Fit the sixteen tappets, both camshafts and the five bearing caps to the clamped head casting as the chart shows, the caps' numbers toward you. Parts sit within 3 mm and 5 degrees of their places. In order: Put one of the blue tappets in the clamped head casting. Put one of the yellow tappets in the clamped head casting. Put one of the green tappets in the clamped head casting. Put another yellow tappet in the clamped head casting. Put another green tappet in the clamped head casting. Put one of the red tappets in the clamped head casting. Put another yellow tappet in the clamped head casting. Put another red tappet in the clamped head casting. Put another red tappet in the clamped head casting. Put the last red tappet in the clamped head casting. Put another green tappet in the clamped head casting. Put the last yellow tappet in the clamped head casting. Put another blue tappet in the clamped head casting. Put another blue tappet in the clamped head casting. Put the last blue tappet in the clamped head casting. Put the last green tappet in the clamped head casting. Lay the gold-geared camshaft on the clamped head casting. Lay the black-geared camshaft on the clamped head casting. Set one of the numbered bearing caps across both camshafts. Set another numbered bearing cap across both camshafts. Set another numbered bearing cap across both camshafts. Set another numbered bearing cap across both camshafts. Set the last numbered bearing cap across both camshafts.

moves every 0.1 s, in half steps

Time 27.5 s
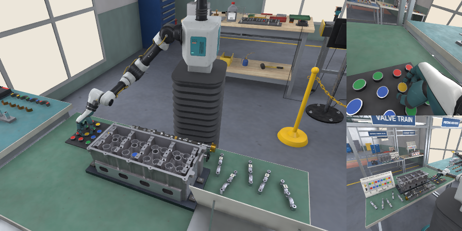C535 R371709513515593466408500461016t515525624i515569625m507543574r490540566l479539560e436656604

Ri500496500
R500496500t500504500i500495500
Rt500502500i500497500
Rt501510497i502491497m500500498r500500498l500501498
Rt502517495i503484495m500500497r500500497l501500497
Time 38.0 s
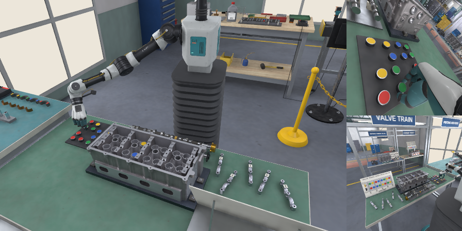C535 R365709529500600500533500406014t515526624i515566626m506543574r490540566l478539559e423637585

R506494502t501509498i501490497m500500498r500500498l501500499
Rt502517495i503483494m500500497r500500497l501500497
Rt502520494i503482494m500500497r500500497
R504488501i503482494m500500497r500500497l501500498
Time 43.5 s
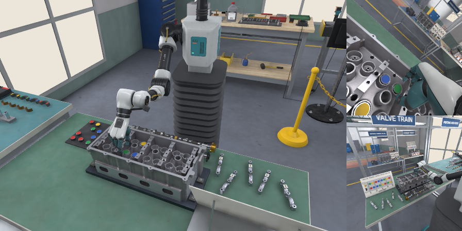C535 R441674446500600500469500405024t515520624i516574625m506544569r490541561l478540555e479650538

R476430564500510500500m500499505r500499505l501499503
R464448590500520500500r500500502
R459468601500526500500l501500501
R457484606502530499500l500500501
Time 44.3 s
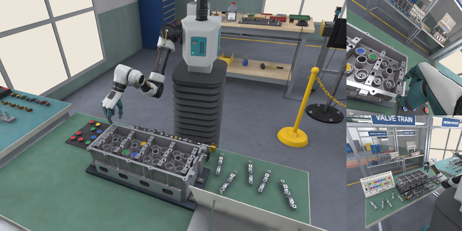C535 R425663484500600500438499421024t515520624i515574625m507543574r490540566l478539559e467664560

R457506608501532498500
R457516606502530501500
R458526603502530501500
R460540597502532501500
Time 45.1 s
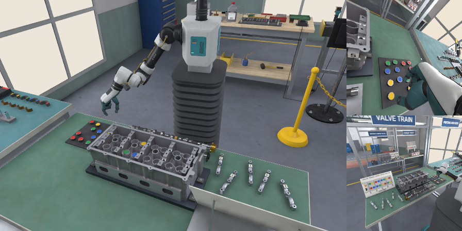C535 R409681523500600500411500455024t515520624i515574625m507543574r490540566l479539559e446663607

R490600526502514501500
R499588512
R501570504
R502536501
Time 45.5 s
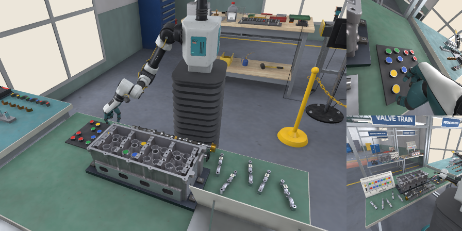C535 R408700526500600500408500461024t515520624i515574625m507543574r490540566l479539559e453668612

R502512501
hold
hold
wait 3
R503496497
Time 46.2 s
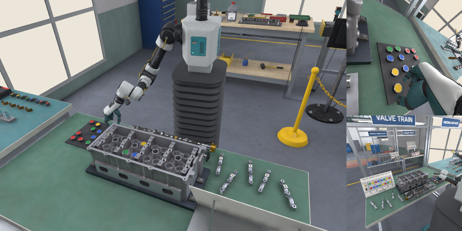C535 R408702526500600500408500461024t515520624i515574625m507543574r490540566l479539559e454668612

hold
hold
hold
R498512499
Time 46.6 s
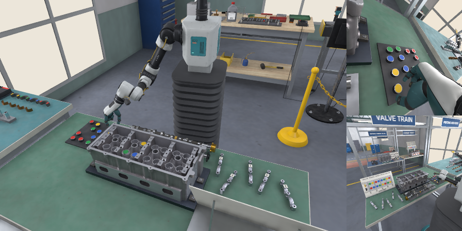C535 R408702526500600500408500461024t515520624i515574625m507543574r490540566l479539559e455668611

R494526498
R496532499
R501526498
R502516499
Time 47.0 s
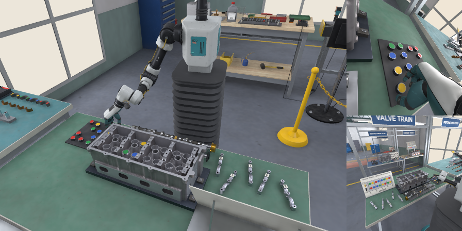C535 R407708526500600501408501461024t515520624i515574625m507543574r490540566l479539559e457669611

hold
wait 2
Rt500505500i500495500
hold
Ri500494500
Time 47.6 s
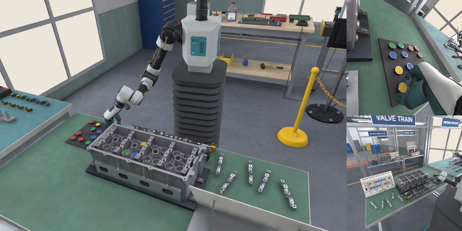C535 R407709526500600500408500461018t515523624i515570626m507543574r490540566l479539559e457670611

Rt500504500i500494500
Rt500504500i500494500
Rt500504500i501494500
Rt500504499i501494498
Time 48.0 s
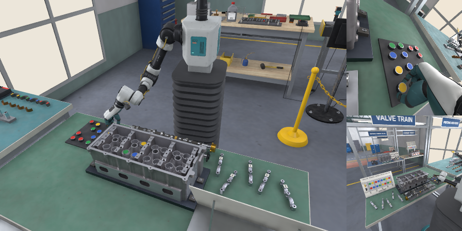C535 R407709526500600500408500461014t515526625i515566626m507543574r490540566l479539559e457670611

Rt501511497i502488496m500500498r500500498l500500498
Rt502519494i503482493m500500497r500500497l501500497
R502492501t502520494i503482494m500500497r500500497
R502470501t501520494i502481494m500500497r500500497l501501498
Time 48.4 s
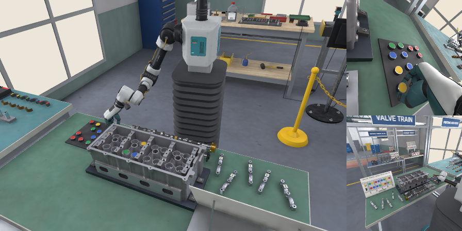C535 R407708526500600500408500461012t516527624i516564625m507543571r490540563l479539556e457670611

R502440499m500500497r500500497l501501498
R504414495500498500500m500500497l500500498
R505398489500492500500m500500497r500500497l500500498
R507394481500486500500
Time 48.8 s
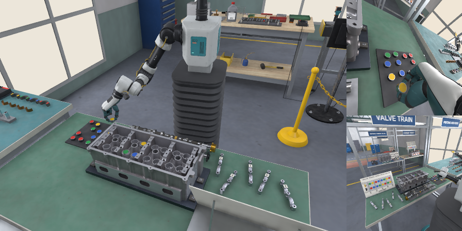C535 R407690525500600500410500457012t515527624i515564625m507543567r490540560l479540554e450666611

R511394470500480500500m500500497r500501497l500501498
R515404454500478500500
R519410439500476500500
R526424424500476500500m500501498r500501499l500501499
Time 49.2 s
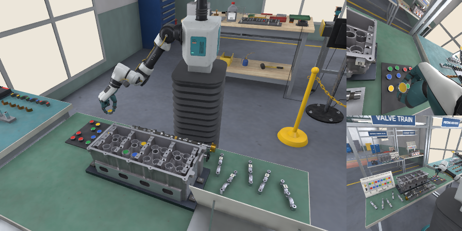C535 R410671514500600500418500443012t515527624i515564625m507543565r490541557l478541552e444663600

R528440415500476500500
R531456407500476500500
R532470403500476500500m500501499r499501499
R533482399500476500500
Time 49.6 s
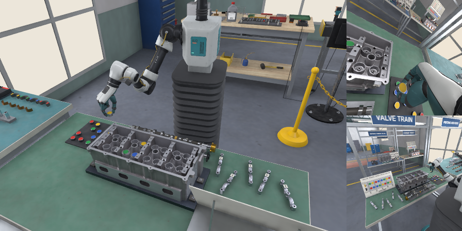C535 R416664494501600500429501430012t515527624i515564625m507545563r490542556l478542551e455664573

R533488397499476502500
R533494399499476502500
R532496401498478501500
R532498401498478501500
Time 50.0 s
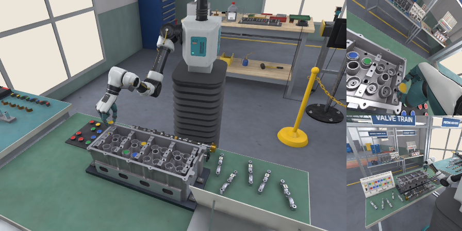C535 R422663473500600500442501419013t515527624i515564625m507545563r489542556l478542551e465659553

R533502399498480501500
R532512403498484499500
R529524413498490499500
R520538443
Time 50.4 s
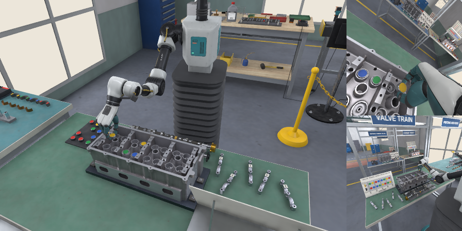C535 R428667453501600501451501413013t515527624i515564625m507545563r489542556l478542551e472649540

R509544476
R504532495
R502510501
R501498502
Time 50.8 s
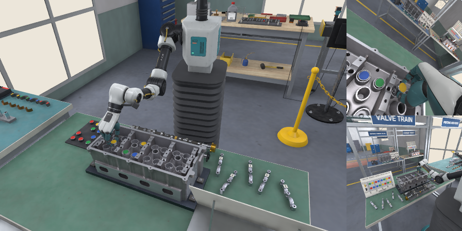C535 R429672451500600500451500413013t515527624i515564625m507545563r489542556l478542551e473650540

hold
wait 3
R501496504
hold
hold
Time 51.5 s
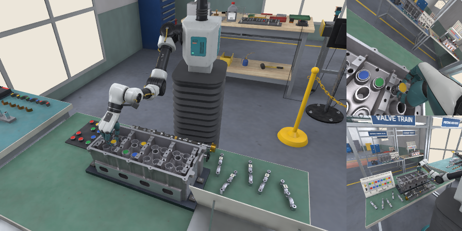C535 R428672451500600500451500413013t515527624i515564625m507545563r489542556l478542551e473650540

hold
R504508501
R502518501
R502522501
R502518501
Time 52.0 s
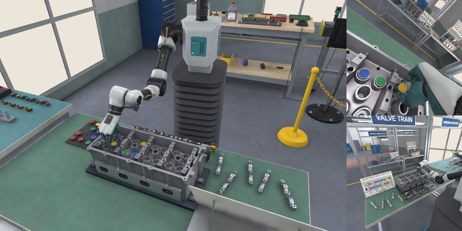C535 R428676451500600500451500413013t515527624i515564625m507545563r489542556l478542551e473651541

R504516501
R504514501
R502510501
R502506501
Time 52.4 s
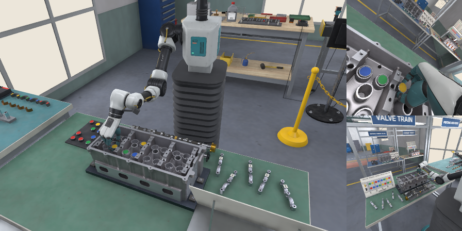C535 R428680451500600500451500413013t515527624i515564625m507545563r489542556l478542551e474652542

hold
R503498503
hold
hold
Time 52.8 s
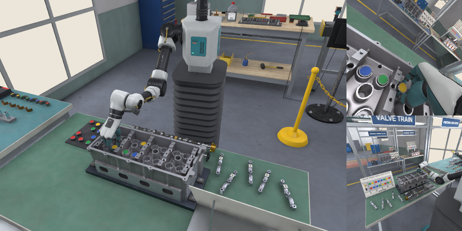C535 R429680451500600500451500413013t515527624i515564625m507545563r489542556l478542551e474652542

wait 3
R504498501
hold
hold
Rt501510498i502490497
Rt500499500i500499500
Rt500498500i500502500
Rt500496500i500504500
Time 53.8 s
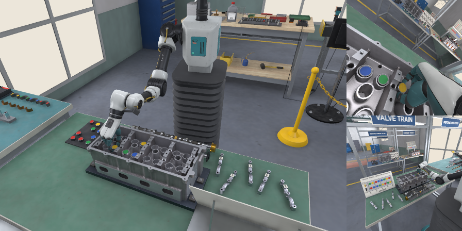C535 R429680451500600500451500413015t515525624i515566626m507545563r489542556l478542551e474652542

Rt500493500i500509500m500500502r500499502l500499501
R501492502i500510500m500499506r500499504l500500503
R501468502t500498500l500499504
R496442505i500501500m499500506r500499506
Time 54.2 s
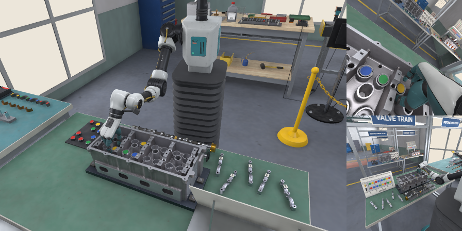C535 R429679451501600500451500413026t515519624i515576625m507544568r490541560l478541554e474652542

R479426521498504499500m499500506l501498504
R457428542497510495500i500498500m500499505r500499505
R436446559494518490500m500500502r500500502l501499503
R423466567493522488500m500500501r500500501
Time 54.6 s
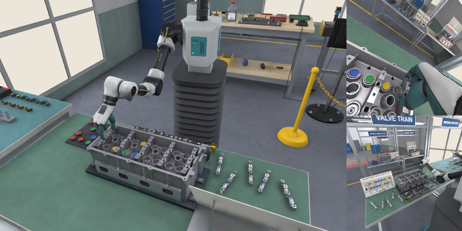C535 R420666458503600497445500417024t515520624i515574626m506543573r490540565l478539558e466651544

R419480573491526487500m500500501r500500501
R419486573489526487500
R421494573489526487500
R423502574487526486500
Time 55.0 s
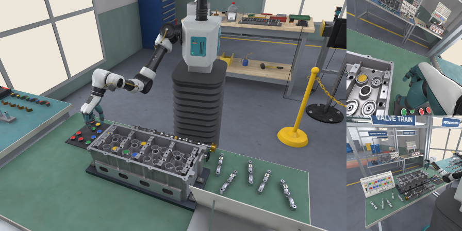C535 R403663473512599489430500428024t515520624i515574626m506543574r490540566l479539559e450653558

R423514574487528488500
R424528570486528490500
R430546563486526490500
R440562556486526490500
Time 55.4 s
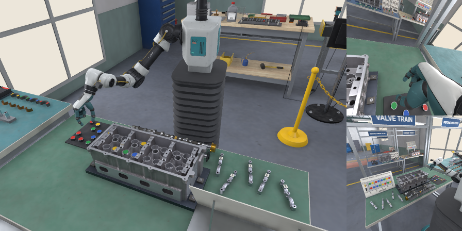C535 R388669487516596476418500443024t515520624i515574626m506543574r490540566l479539559e437653578

R453580547486526492500
R467590536486526492500
R478596525489520495500
R487598515492512498500
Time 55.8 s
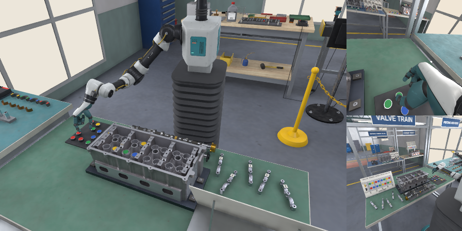C535 R379688495517592464409501458024t515520624i515574626m506543574r490540566l479539559e437656590

R496584507
R501562502
R502530501
R504508501
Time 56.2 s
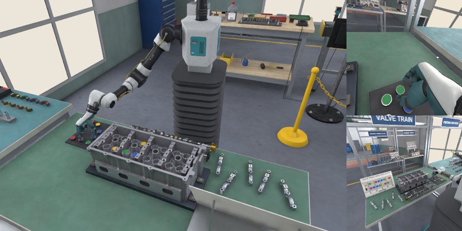C535 R379702495516591463408500460024t515520624i515574626m506543574r490540566l479539559e441660589

hold
R504496501500502500500
R502496501
hold
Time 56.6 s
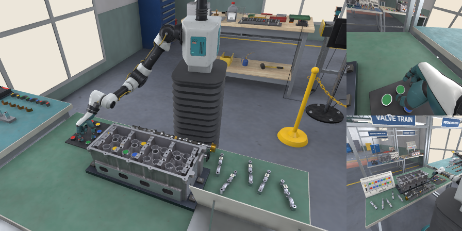C535 R379702495516591462408500461024t515520624i515574626m506543574r490540566l479539559e441660589

R500504500
R501518498
R501526496
R501528496
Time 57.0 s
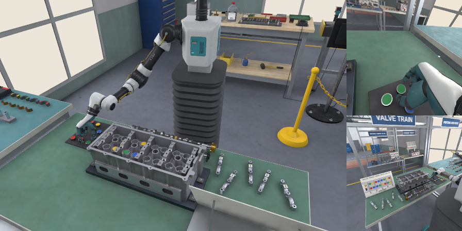C535 R378706495516591463408500461024t515520624i515574626m506543574r490540566l479539559e443660587

R502520501
hold
hold
hold
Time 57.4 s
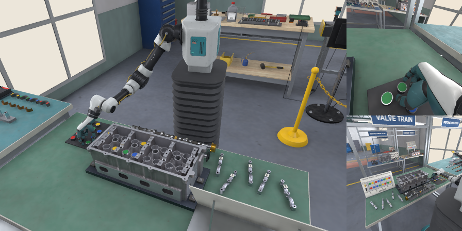C535 R378709495516591463408500461024t515520624i515574626m506543574r490540566l479539559e444661586

R502496501
hold
Rt500504500i500494500
hold
Rt500504500i500494500
Rt500504500i500494500
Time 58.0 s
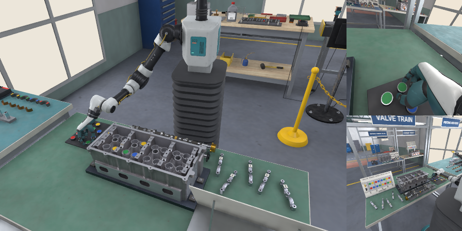C535 R378709495516591463408500461017t515524624i515568626m506543574r490540566l479539559e444661586

Ri500494500
Rt499504500i500494500
Rt500503499i501495498
Rt501511497i502488496m500500497r500500497l500500498
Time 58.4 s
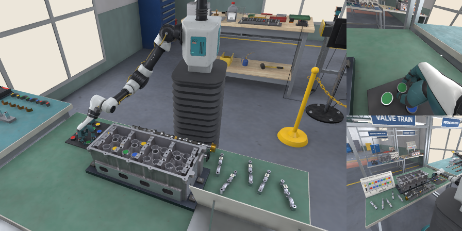C535 R378709495516591463408500461014t515525624i515564625m506543574r490540566l479539559e444661586

Rt502519494i503482493l501500497
Rt502521494i503482494m500500497r500500497
R502478501i503481494m500500497r500500497l501501497
R503450503m500500497r500500497
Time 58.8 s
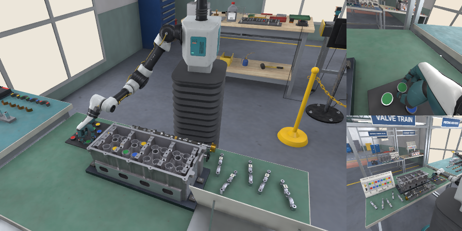C535 R378707494516591462408500461012t515526624i516564625m506544570r490540562l479540555e443661587

R504420501500494500500m500500497r500500497l500500498
R506398500500484500500m500500497r500501497l500500498
R511392497500472500500
R518400495500464500500m500500497r500501497l500501498
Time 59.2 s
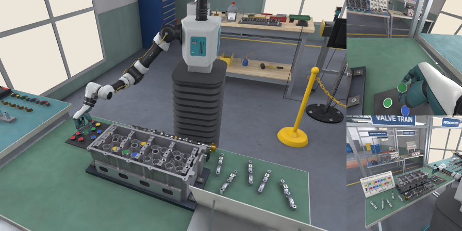C535 R380687494521591465414500449012t515526624i516564625m507544566r490541559l479540553e436655591

R526410491500460500500
R532418484500460500500
R541424480500460500500m500501498r500501499l500501499
R552432477500460500500
